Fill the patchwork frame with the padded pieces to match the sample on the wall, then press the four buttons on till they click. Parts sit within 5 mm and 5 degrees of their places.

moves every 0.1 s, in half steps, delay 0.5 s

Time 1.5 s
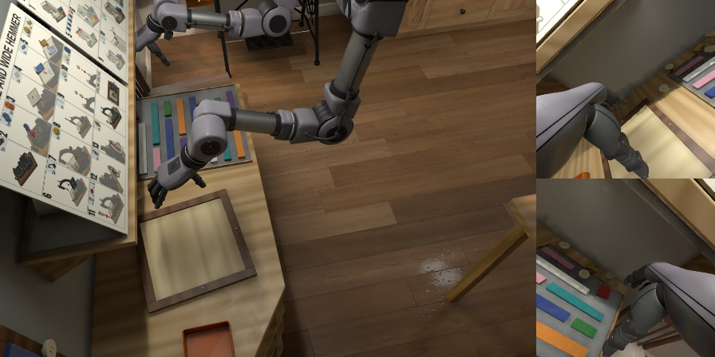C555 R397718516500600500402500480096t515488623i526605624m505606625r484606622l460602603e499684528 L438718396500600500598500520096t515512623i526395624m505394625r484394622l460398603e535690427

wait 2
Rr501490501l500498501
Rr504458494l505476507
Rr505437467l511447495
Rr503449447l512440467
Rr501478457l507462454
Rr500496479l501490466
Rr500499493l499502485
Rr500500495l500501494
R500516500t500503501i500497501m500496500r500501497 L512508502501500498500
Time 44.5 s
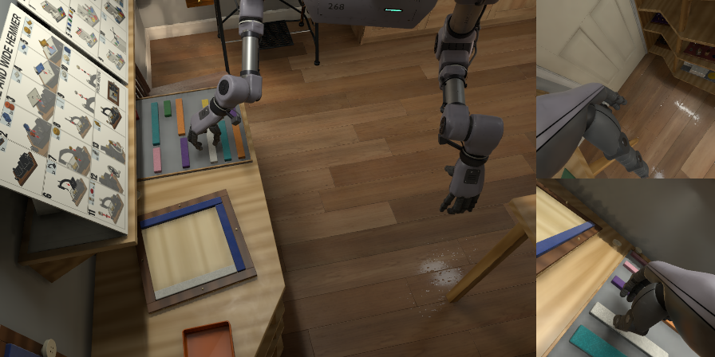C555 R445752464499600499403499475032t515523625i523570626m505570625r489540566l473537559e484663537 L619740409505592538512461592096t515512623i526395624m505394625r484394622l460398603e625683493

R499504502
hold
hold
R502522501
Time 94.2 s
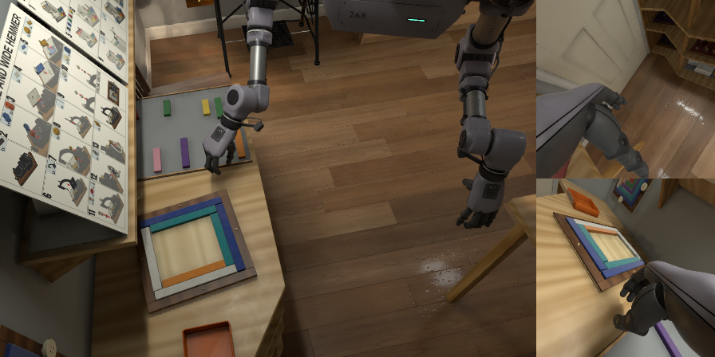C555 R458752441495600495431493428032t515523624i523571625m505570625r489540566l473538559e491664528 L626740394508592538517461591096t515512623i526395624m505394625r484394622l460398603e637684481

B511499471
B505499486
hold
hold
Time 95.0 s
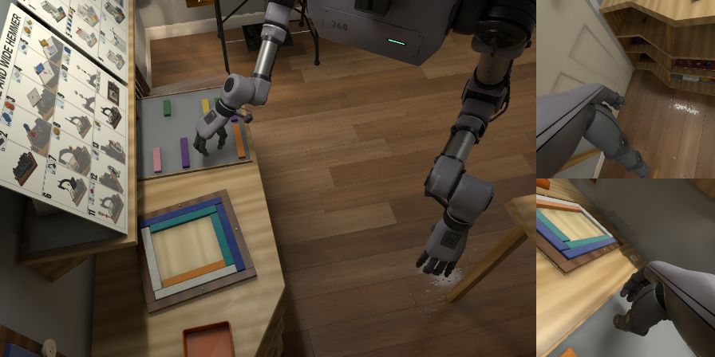C555 R450752456494600496414493449032t515523624i523571625m505570625r489540566l473538559e508664532 L599740366518592534542461582096t515512623i526395624m505394625r484394622l460398603e632684443

R532500530501516496500
R551502548502522494500
R556502556504528495500
R554504556502528494500
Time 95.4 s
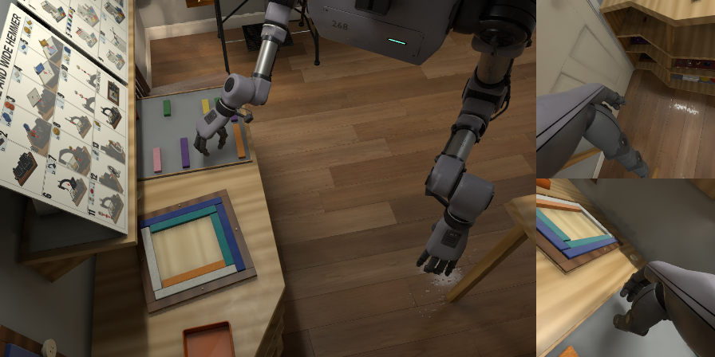C555 R450752456494600496414493449032t515523624i523571625m505570625r489540566l473538559e507664532 L599740366517592534541461582096t515512623i526395624m505394625r484394622l460398603e633683444

R548508549502524494500
R534510536501518496500
R525512524501512498500
R514510514501506498500
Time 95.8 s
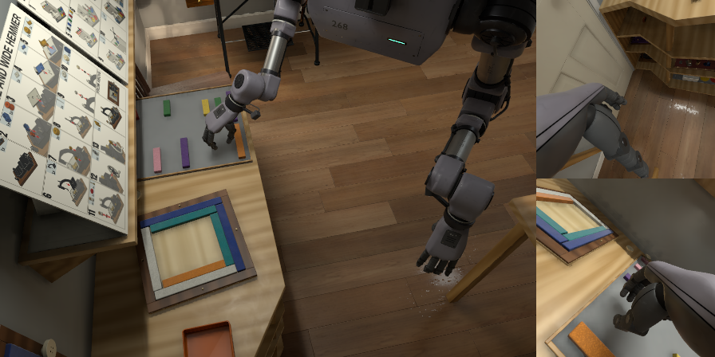C555 R458752464496600498408496461032t515523624i523571625m505570625r489540566l473538559e514661533 L599740366517592534542461582096t515512623i526395624m505394625r484394622l460398603e633683444

R504508506
hold
hold
hold
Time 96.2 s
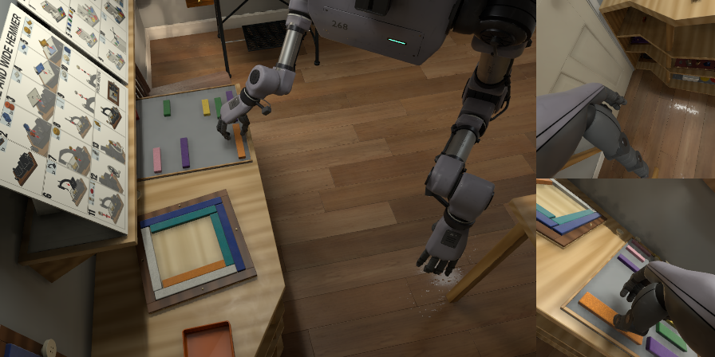C555 R467754474499600500403499477032t515523624i523571625m505570625r489540566l473538559e525657535 L599740366517592534541461582096t515512623i526395624m505394625r484394622l460398603e633683444

R499522502
R499540502
R498536499
R498522499
R497512501
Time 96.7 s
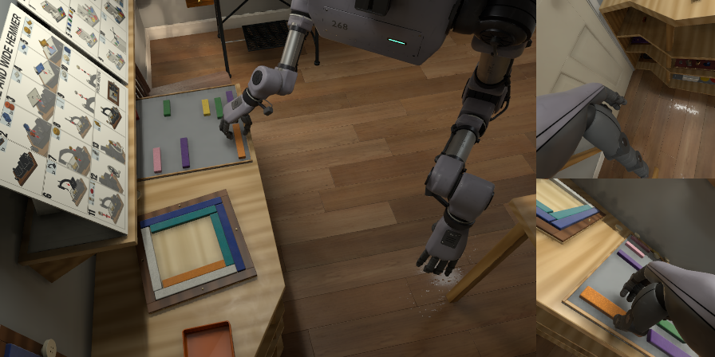C555 R468755475500600500402500478032t515523624i523571625m505570625r489540566l473538559e526657534 L599740366517592534541462582096t515512623i526395624m505394625r484394622l460398603e633683444

hold
hold
Rt500501500i500498500m500498500
Rt500504500i500495500m500495500
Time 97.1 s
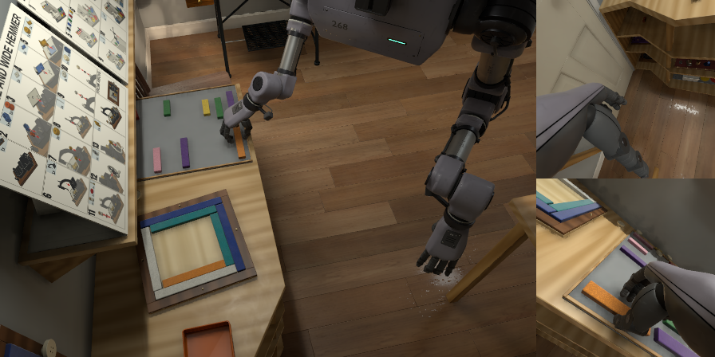C555 R468762475500600500402500478032t515523624i523571625m505570625r489540566l473538559e525660532 L599740366517592534541462582096t515512623i526395624m505394625r484394622l460398603e633683444

Ri500495500m500495500
Rt500504500i499495500m500495500
Rt500504500i499495500m500495500
Rt500499500i499494500m500494500
R501496498t500502499i500498499m500499499
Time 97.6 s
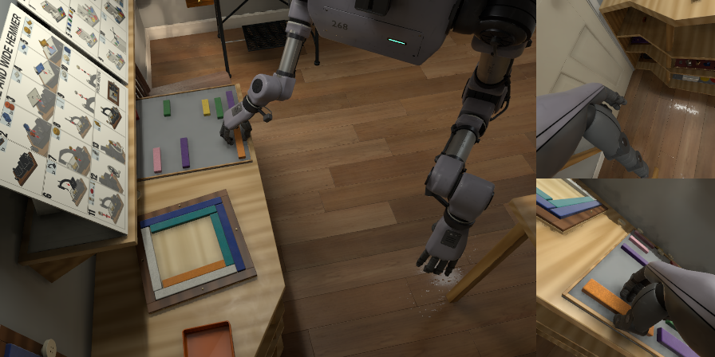C555 R468763475500600500402500478031t515524624i523570625m505570625r489540566l473538559e524661532 L599740366517592534541462582096t515512623i526395624m505394625r484394622l460398603e633683444

R501476498t500506499m500499499r500500498l500500498
R496456492i500500499r500500497
R483452464501498503500t501507499i500498500m500498499l500500497
R469462432502496507500m500497499r500500497
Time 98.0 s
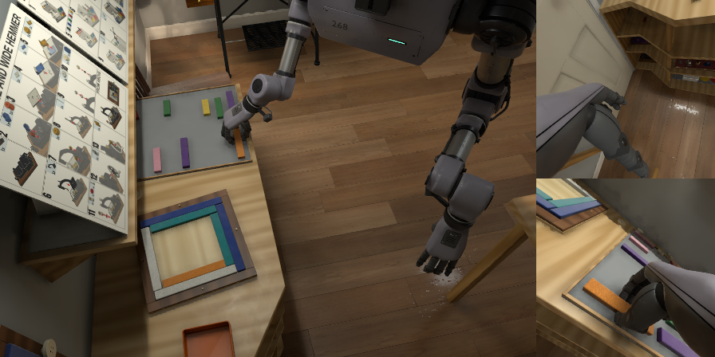C555 R468763475500600500402500478022t515527624i522565626m505564626r489540566l473538559e524661532 L599740366517592534542462582096t515512623i526395624m505394625r484394622l460398603e633683444

R462476410501496509500
R460490405503496510500i500496499r500501498l500501498
R459498407503494510500
R457500406500494511500
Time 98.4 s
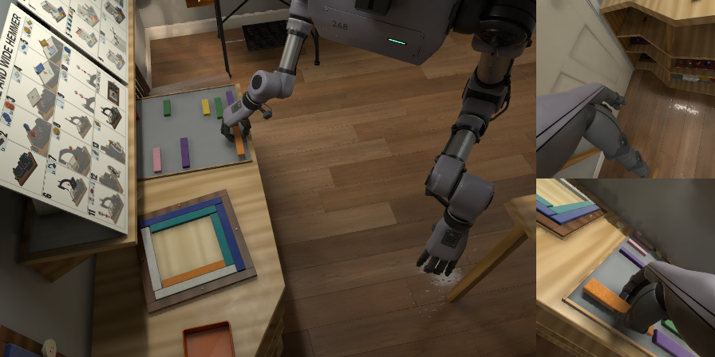C555 R468758474500600500402500478021t515528624i522564625m505564626r489540564l473538558e525659533 L599740366517592534542461582096t515512623i526395624m505394625r484394622l460398603e633683444

R458500409500496511500
R459500407501496509500
R460500405501496509500
R458500409501496509500
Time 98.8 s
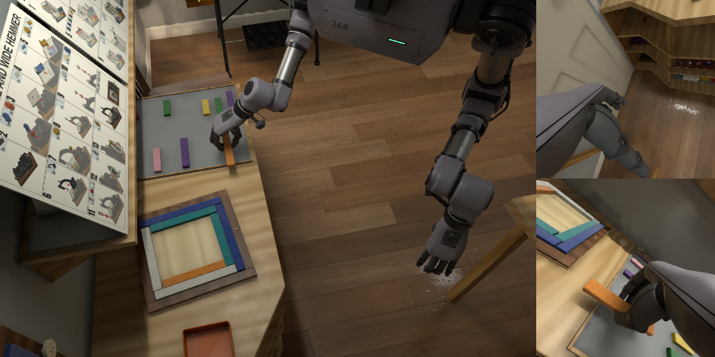C555 R460752457494600501403495475021t515528625i522564626m505564626r489540561l473538556e526669523 L599740366517592534541462582096t515512623i526395624m505394625r484394622l460398603e633683444

R458500409501494509500
R457500406500494511500
R458500409499496510500
R458500409499496508500
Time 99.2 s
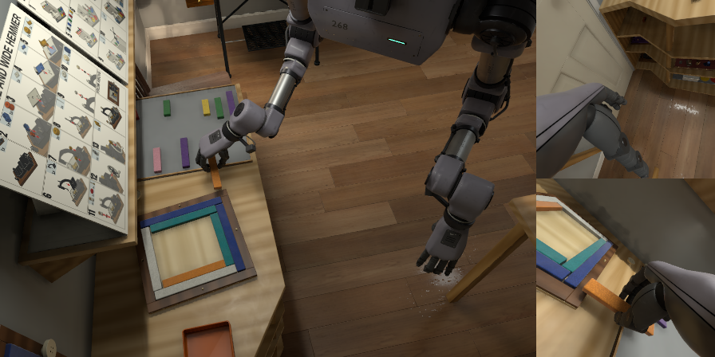C555 R450752436487599502405488472021t515528625i522564626m505564626r488541561l473539554e523682506 L599740366517592534541462582096t515512623i526395624m505394625r484394622l460398603e633683444

R459498407501496509500
R461498407501496509500
R459500407499494508500
R458500409499494510500
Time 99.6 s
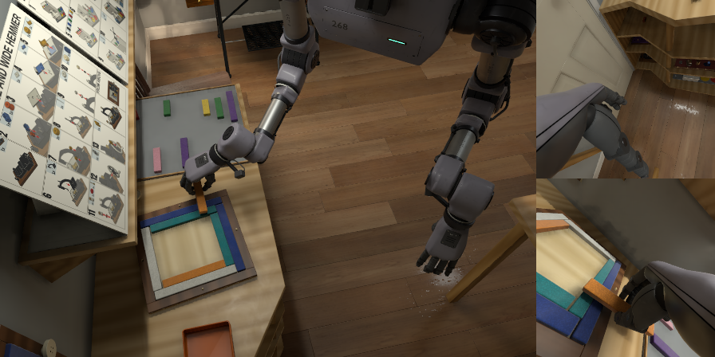C555 R441753416480598502407481468021t515528625i522564626m505564626r488541561l473539554e517690488 L599740366517592534541462582096t515512623i526395624m505394625r484394622l460398603e633683444

R463500419499496508500
R469502427498496506500
R477504447498498506500
R482504466
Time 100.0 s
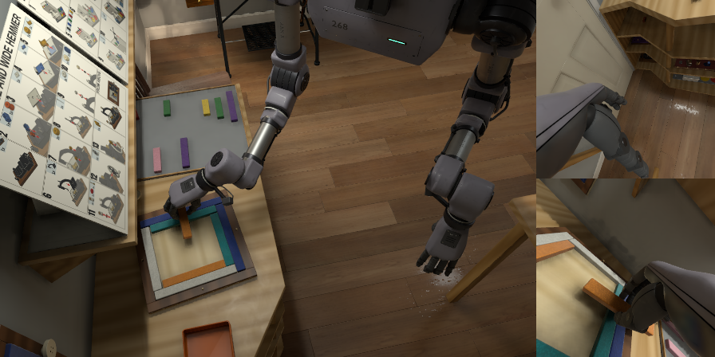C555 R432753395473596502410476465021t515528625i522564626m505564626r488541561l473539554e509693470 L599740366517592534541462582096t515512623i526395624m505394625r484394622l460398603e633683444

R490506480499498502500
R496504488
hold
R500500500
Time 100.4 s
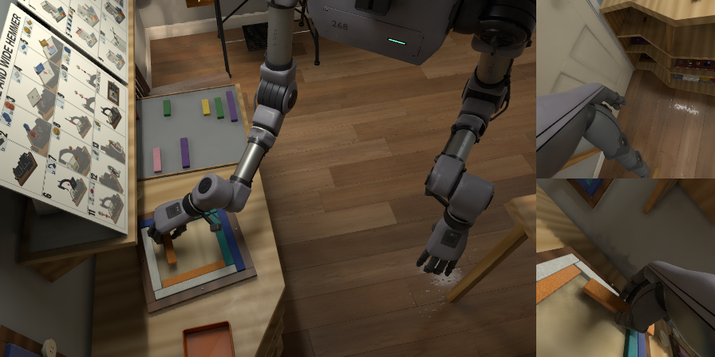C555 R423753376467595500412470462021t515528625i522564626m505564626r488541561l473539554e500692453 L599740366517592534541462582096t515512623i526395624m505394625r484394622l460398603e633683444

hold
hold
R499502502501500496500
R497506501503500492500
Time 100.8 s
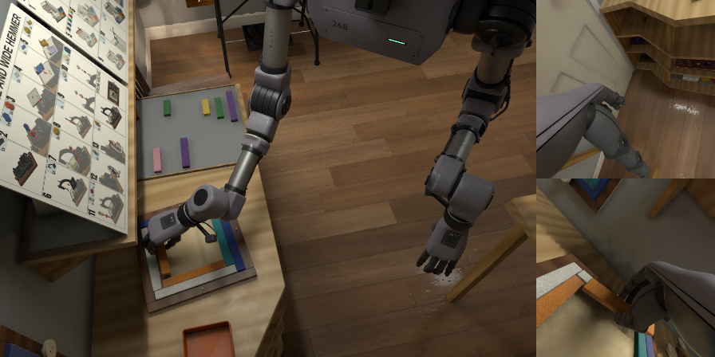C555 R421754371465594500413468461021t515528625i522564626m505564626r488541561l473539554e497691448 L599740366517592534542462582096t515512623i526395624m505394625r484394622l460398603e633683444

R497512501502500494500
R500518500
R501520498501502498500
R498512493500504500500
R499506491498504499500
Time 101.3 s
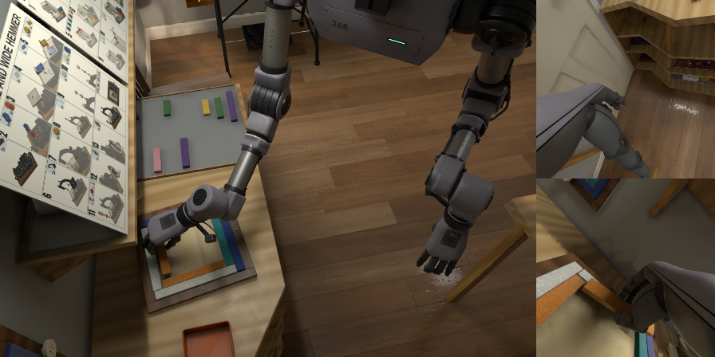C555 R421754371467595500413470461021t515528625i522564626m505564626r488541561l473539554e497691448 L599740366517592534541461582096t515512623i526395624m505394625r484394622l460398603e633683444

R500506494494502498500
R498508499491500497500
R499510502487498495500
R499510504487498495500
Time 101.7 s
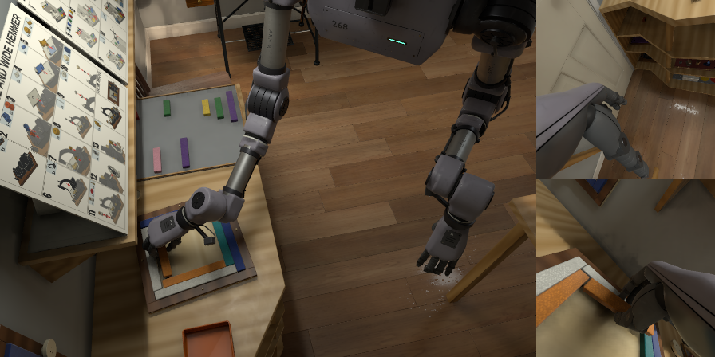C555 R420758371469595502412472462021t515528625i522564626m505564626r488541561l473539554e495690446 L599740366517592534541462582096t515512623i526395624m505394625r484394622l460398603e633683444

R498510506489498496500t500504499i500498499m500498499r500500499
Rt500501500i500499500m500499500
R501504503498500499500t499500500i500501500m500501500r500500501
Rt500499500r500500501
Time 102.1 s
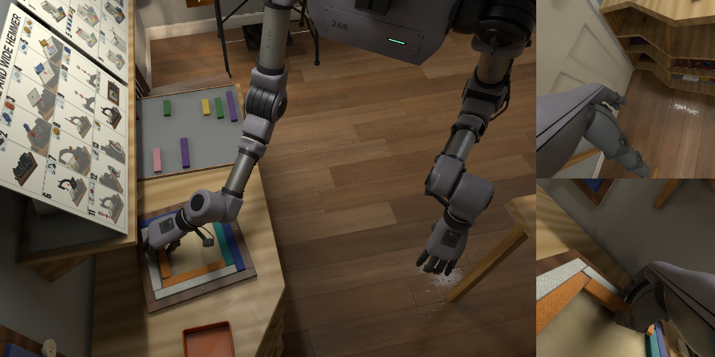C555 R420759370471596497411472464021t515528624i522564626m505564626r488541561l473539554e494690445 L599740366517592534542462582096t515512623i526395624m505394625r484394622l460398603e633683444

Ri500502500m500502500
Rt500499500i500502500
Rt500497500i500504501m500503500
Rt500496500i501508501m500506500r500500501l500500502
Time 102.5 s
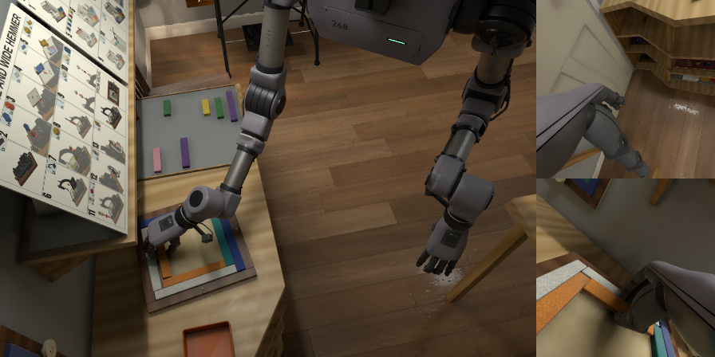C555 R420761370473596490411471465022t515527625i522564625m505564626r488541560l473539554e494691448 L599740366517592534542462582096t515512623i526395624m505394625r484394622l460398603e633683444

Rt501497500i501508500m500506500r500499503l500499503
Rt501499500i501507500m500506500r500499504l500499504
Ri500501500
Ri500498500m500499500r500500502l500500502
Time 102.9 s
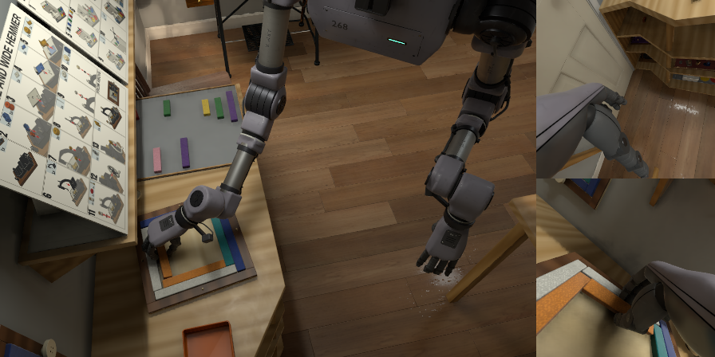C555 R420761370473596490411471465024t514526625i522565625m505565626r488541561l473539554e494691448 L599740366517592534541462582096t515512623i526395624m505394625r484394622l460398603e633683444

R498502499
R487498495r500500501
R476496491
R477496492
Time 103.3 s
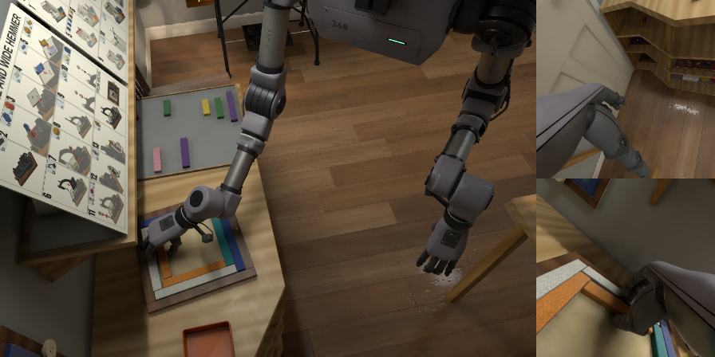C555 R420761371473596490411472465034t515523625i523573626m505572625r489540564l473538558e494691448 L599740366517592534542462582096t515512623i526395624m505394625r484394622l460398603e633683444

R489498496t500501500
R508500503t500504499
R519498507
R519488507t500504499
R511478506t500501500
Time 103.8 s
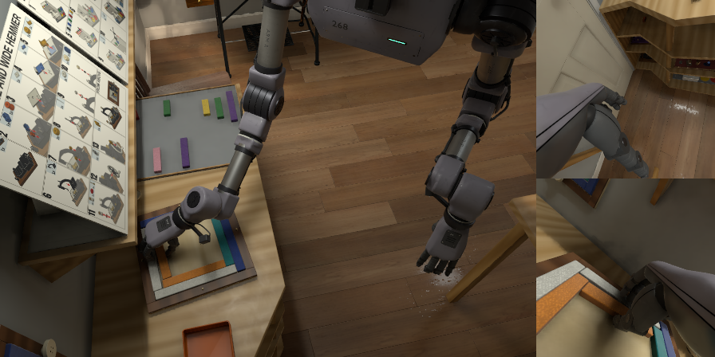C555 R417761370473596490411472465033t515523625i523571626m505570625r489540566l473538559e492690446 L599740366517592534541462582096t515512623i526395624m505394625r484394622l460398603e633683444

R504482501
Rt500499500
hold
hold
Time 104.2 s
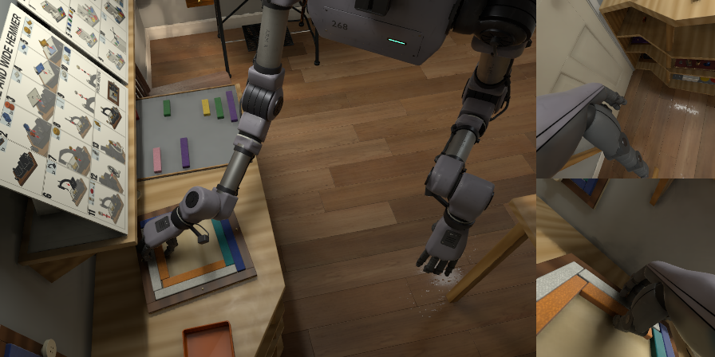C555 R418760370473596490411472465032t515523624i523571626m505570625r489540566l473538559e492690447 L599740366517592534542462582096t515512623i526395624m505394625r484394622l460398603e633683444

R502490507500492500500
R505482515501482498500
R510484525501474496500
R513486530501466496500
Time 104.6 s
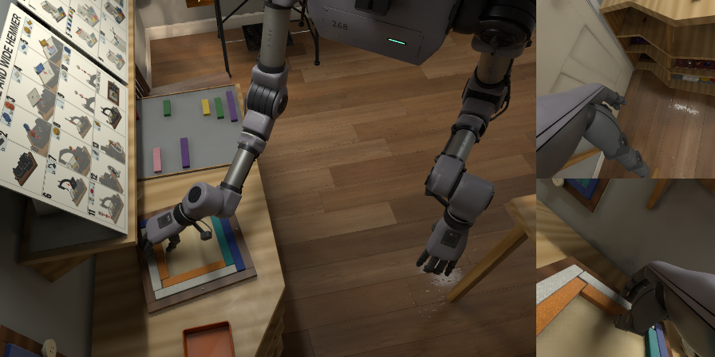C555 R420757371473596490411472465032t515524624i523571626m505570625r489540566l473538559e495691449 L599740366517592534541461582096t515512623i526395624m505394625r484394622l460398603e633683444

R513490534501464498500
R513492534503462499500
R513496534503462497500
R511498534503464497500
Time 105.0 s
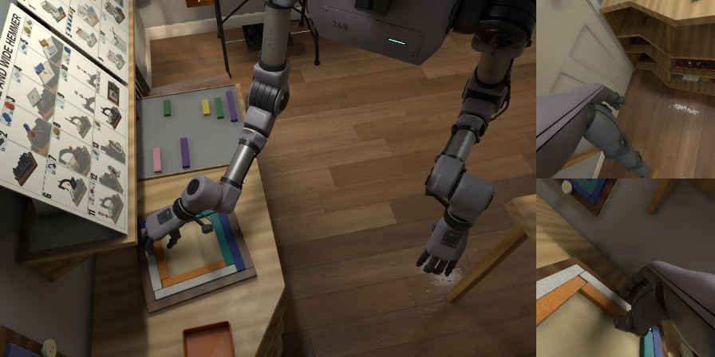C555 R421755373475596488414473457032t515523624i523571626m505570625r489540566l473538559e496692453 L599740366517592534542461582096t515512623i526395624m505394625r484394622l460398603e633683444

R512500536503462497500
R514500537503462497500
R512500536503464497500
R512500536503464497500
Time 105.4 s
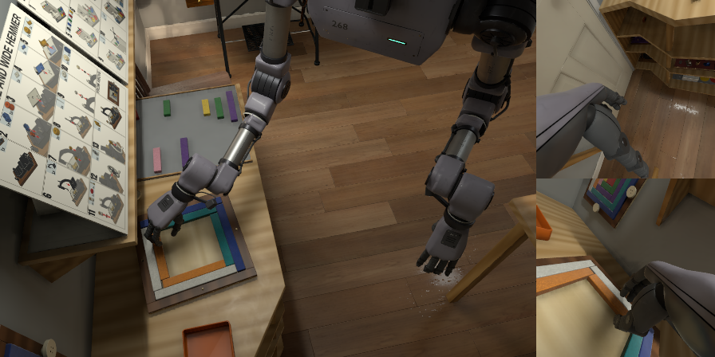C555 R424753380481597484428475435032t515523624i523571626m505570625r489540566l473538559e497693466 L599740366517592534542461582096t515512623i526395624m505394625r484394622l460398603e633683444

R512500538503462497500
R513500541503462497500
R513500541503462497500
R513500541503462497500
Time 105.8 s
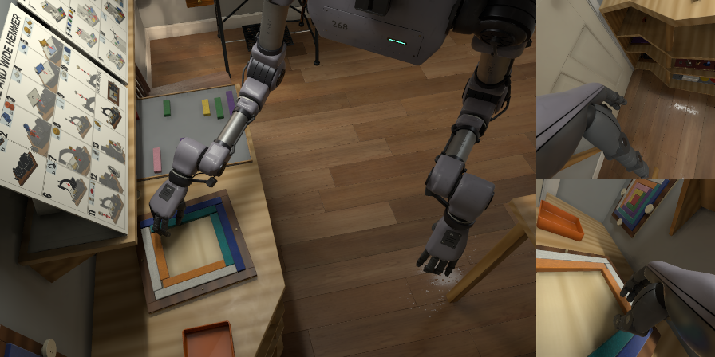C555 R427753388488597481449478417032t515523624i523571626m505570625r489540566l473538559e494692478 L599740366517592534542461582096t515512623i526395624m505394625r484394622l460398603e633683444

R512500545504462499500
R511502546504462499500
R511502546505462498500
R510500548505464498500
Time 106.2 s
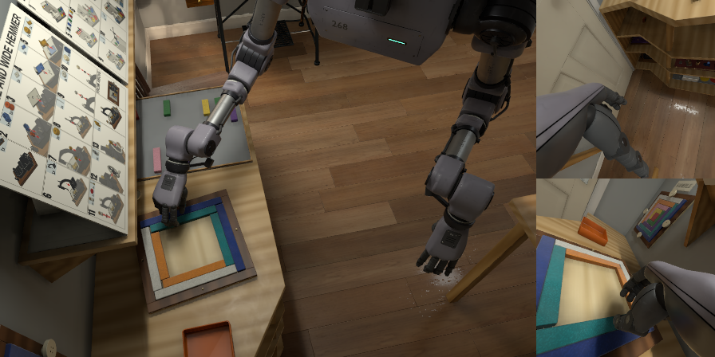C555 R430752396494598481474480405032t515523624i523571626m505570625r489540566l473538559e486688489 L599740366517592534542461582096t515512623i526395624m505394625r484394622l460398603e633683444

R511500553505462498500
R511502553504462499500
R508502554504464499500
R509502558504464499500
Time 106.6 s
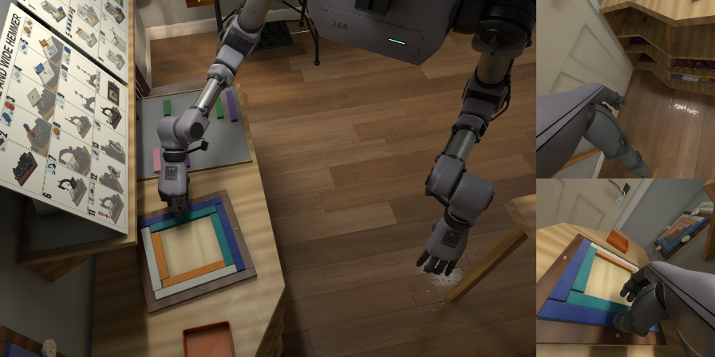C555 R433752406499598483502483402032t515523624i523571626m505570625r489540566l473538559e476682499 L599740366517592534542461582096t515512623i526395624m505394625r484394622l460398603e633683444

R509500563504462499500
R510500567504462499500
R508502571504464501500
R508502577504464501500
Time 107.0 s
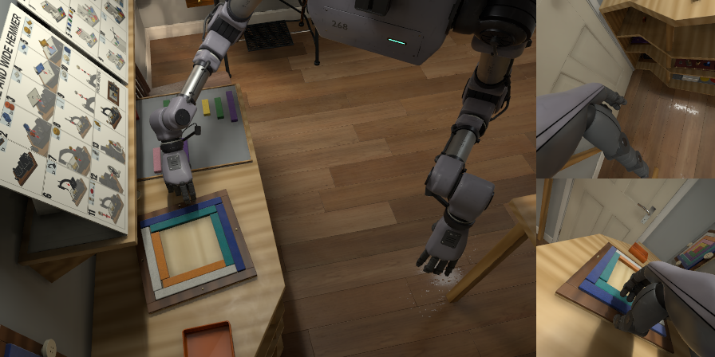C555 R436752417503599486530486406032t515523624i523571626m505570625r489540566l473538559e466674506 L599740366517592534542461582096t515512623i526395624m505394625r484394622l460398603e633683444

R508502586506462502500
R505500593506462502500
R504500601504466501500
R504500608502470501500
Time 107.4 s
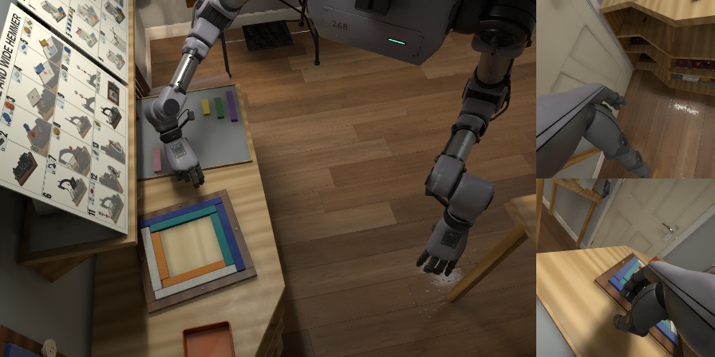C555 R439752430506599490555488418032t515523624i523571626m505570625r489540566l473538559e459666511 L599740366517592534542462582096t515512623i526395624m505394625r484394622l460398603e633683444

R500500606502476501500
R497500597502484501500
R496500575503490499500
R496500554503494499500
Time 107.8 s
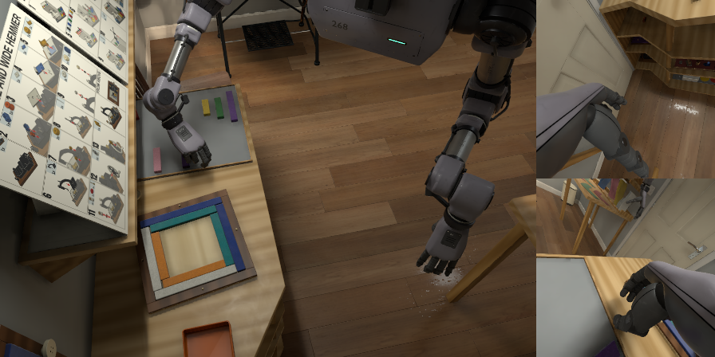C555 R440752450506600494576491436032t515523624i523571626m505570625r489540566l473538559e454657516 L599740366517592534542461582096t515512623i526395624m505394625r484394622l460398603e633683444

R499500527
hold
R500500500
hold
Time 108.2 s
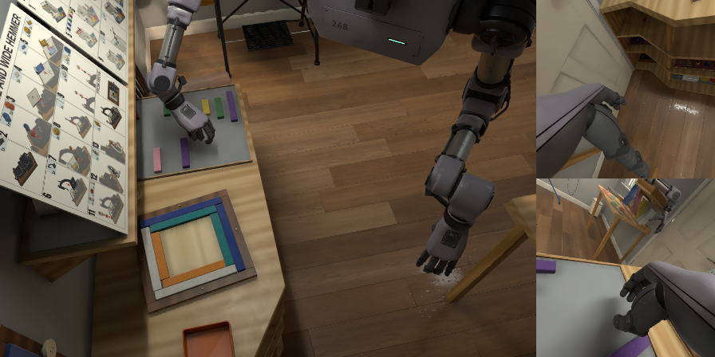C555 R440752472506600496586493449032t515523624i523571626m505570625r489540566l473538559e448644521 L599740366517592534542461582096t515512623i526395624m505394625r484394622l460398603e633683444

B499501500
B494507498
B487518495
B482525492
B483523493
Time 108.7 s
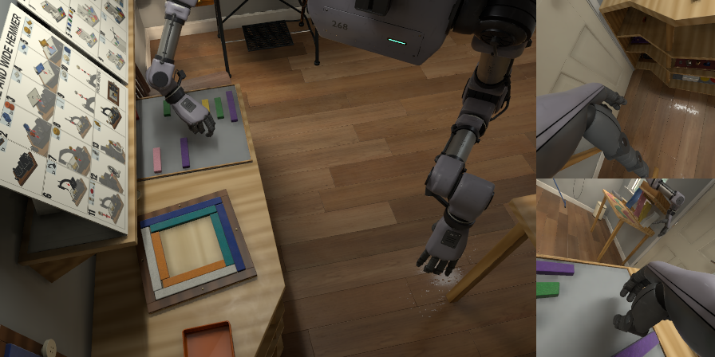C555 R440752477506600496586493450032t515523624i523571626m505570625r489540566l473538559e447641522 L599740366517592534541462582096t515512623i526395624m505394625r484394622l460398603e633683444

B490512496
hold
hold
hold
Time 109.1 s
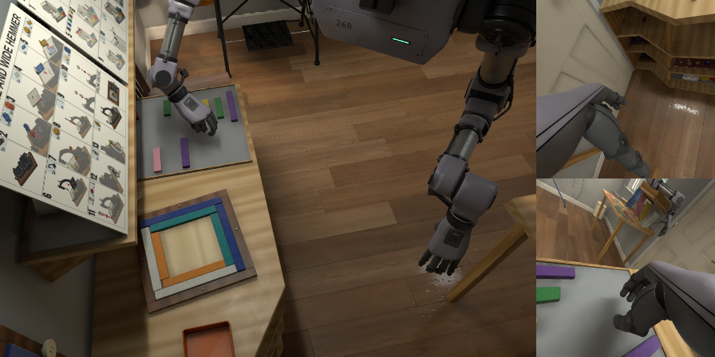C555 R443752479506600497586493450032t515523624i523571626m505570625r489540566l473538559e452641523 L602740367518592534542462582096t515512623i526395624m505394625r484394622l460398603e637684444

hold
hold
hold
hold
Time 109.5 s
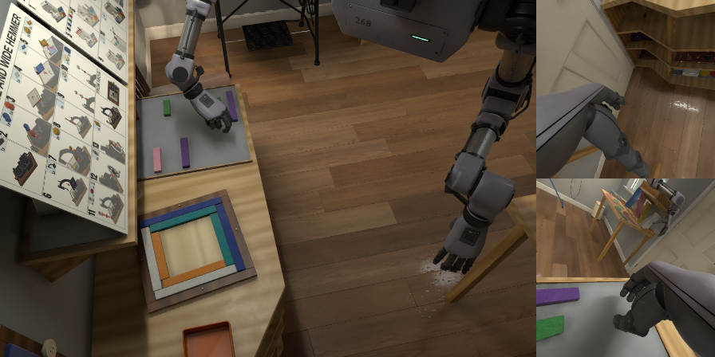C555 R453752482506600496585493448032t515523624i523571626m505570625r489540566l473538559e460641526 L610740368518592534543462582096t515512623i526395624m505394625r484394622l460398603e645683444

R504506512500492500500
R507510528501484503500
R509510541501476503500
R511506551501468503500
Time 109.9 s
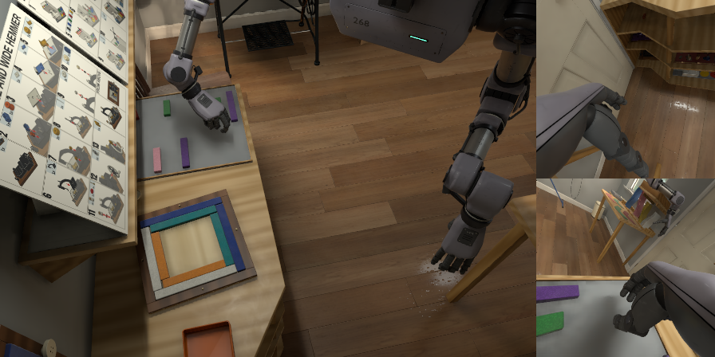C555 R452752482506600496585493448032t515523624i523571626m505570625r489540566l473538559e460641526 L609740368518592534543462582096t515512623i526395624m505394625r484394622l460398603e644683444

R514504556501464503500
R515502559501464503500
R514500556501466503500
R514500556501466503500
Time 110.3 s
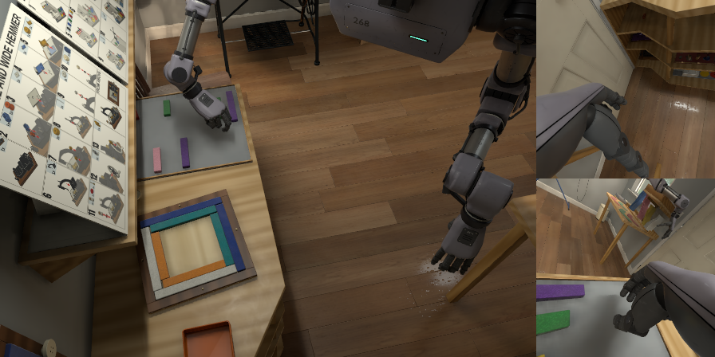C555 R453754484506600497588494453032t515523624i523571626m505570625r489540566l473538559e461642527 L609740368518592534543462582096t515512623i526395624m505394625r484394622l460398603e644683444

R512500555501466504500
R512500555501466504500
R511502551501470503500
R510502542501474503500
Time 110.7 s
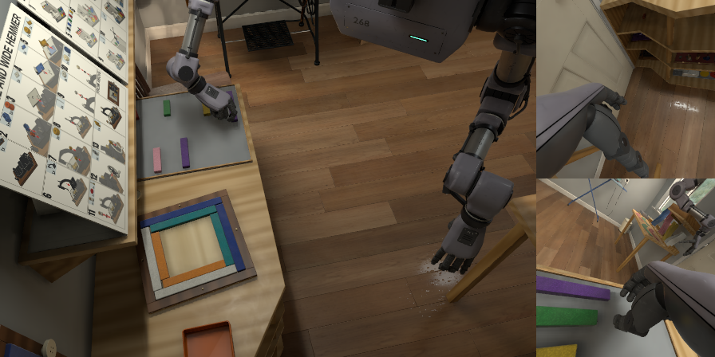C555 R455755496504600498597496477032t515523624i523571626m505570625r489540566l473538559e462641528 L609740368518592534543461582096t515512623i526395624m505394625r484394622l460398603e644683444

R507502532501480503500
R505502523502486501500
R504502512500492500500
R502504505500496500500
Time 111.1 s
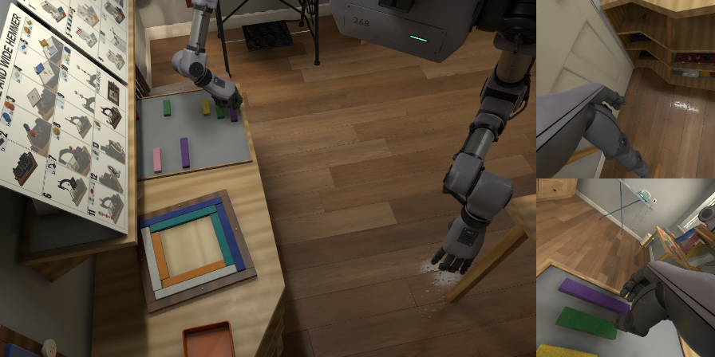C555 R458755509502600499600498503032t515523624i523571626m505570625r489540566l473538559e463637531 L609740368518592534543461582096t515512623i526395624m505394625r484394622l460398603e644683444

R501502503
hold
hold
hold
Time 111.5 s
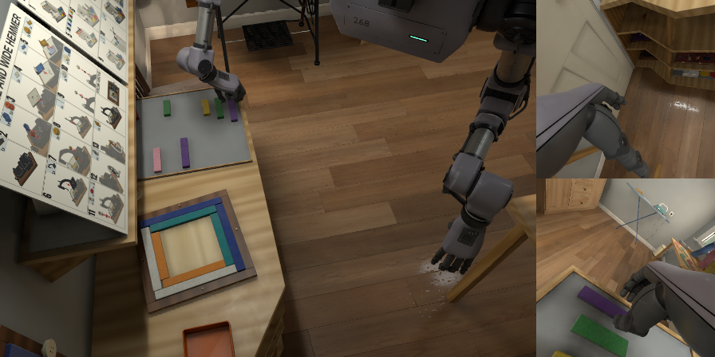C555 R460755516500600500598500519032t515523624i523571626m505570625r489540566l473538559e465636533 L609740368518592534543462582096t515512623i526395624m505394625r484394622l460398603e644683444

R498520499499500502500
R497540497
R501538496
R501524498
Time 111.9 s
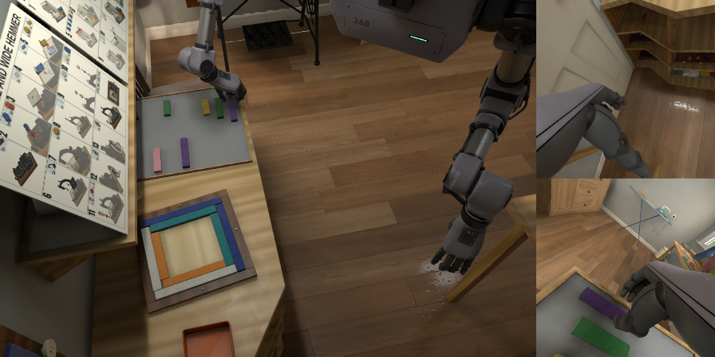C555 R460756517500600500598500521032t515523624i523571626m505570625r489540566l473538559e465637533 L609740368518592534543462582096t515512623i526395624m505394625r484394622l460398603e644683444

R498510499
hold
R500500500
Rt500501500i500498500m500498500
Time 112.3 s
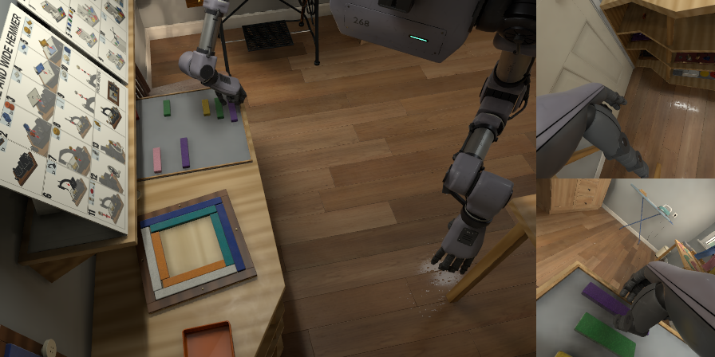C555 R460761517500600500598500521032t515523624i523571626m505570625r489540566l473538559e470643534 L609740368518592534543461582096t515512623i526395624m505394625r484394622l460398603e644683444

Rt500504500i499494500m500495500
Rm500495500
Rt500504501i499494500m500495500
Rt500503501i499494500m500495500
Rt500501500i499494500m500495500
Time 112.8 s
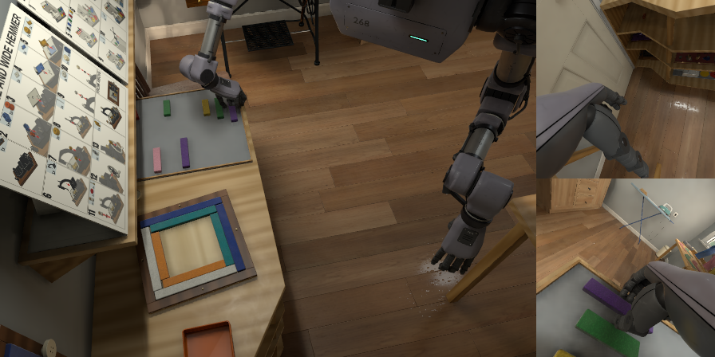C555 R460763516500600500598500521032t515523624i523571626m505570625r489540566l473538559e473648533 L609740368518592534543462582096t515512623i526395624m505394625r484394622l460398603e644683444

Rt500503499i500498499m500499499
Rt500507498i500498499m500499499r500500498l500500498
R500496500r500500497
R499476497t501508498i500496499m500497499l500500497
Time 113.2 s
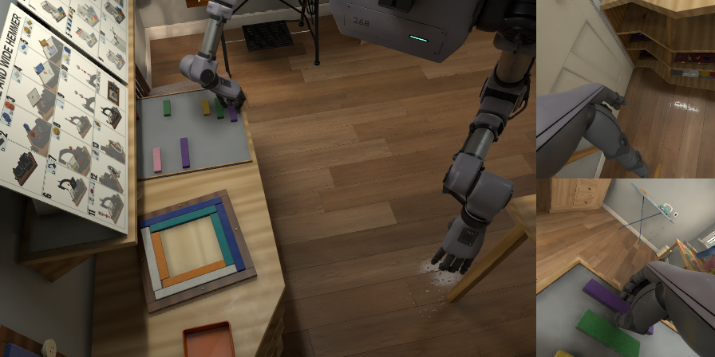C555 R460763517500600500598500521023t515527624i522565626m505565625r489540566l473538559e473648533 L609740368518592534543462582096t515512623i526395624m505394625r484394622l460398603e644683444

R497458486t501507499r500500497
R490460452500502500500
R485474418500506500500r500501498l500501498
R481488400497510501500
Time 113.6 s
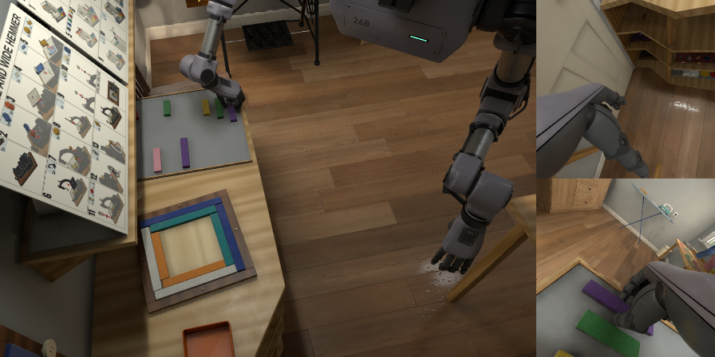C555 R460763517500600500598500521021t515527625i522563626m505563625r489540566l473538559e473648533 L609740368518592534543462582096t515512623i526395624m505394625r484394622l460398603e644683444

R479496399497512501500
R480500397497514503500
R478502394498516506500
R479502399499520504500
